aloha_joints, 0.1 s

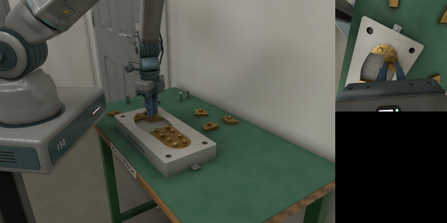R joints -9 50 49 130 -74 37 -46, 301 286 840, 0 0 -100, 32 95 0, 21. Torso joints 562. Base. Camera 531 -580 1231, -18 90 -40, 98 18 -4
[-0.148, 0.870, 0.849, 2.271, -1.287, 0.644, -0.809, 0.19, 0.562, 0.000, 0.000, 0.000]

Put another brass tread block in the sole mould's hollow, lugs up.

[-0.118, 0.839, 0.888, 2.268, -1.221, 0.665, -0.846, 0.19, 0.562, 0.000, 0.000, 0.000]
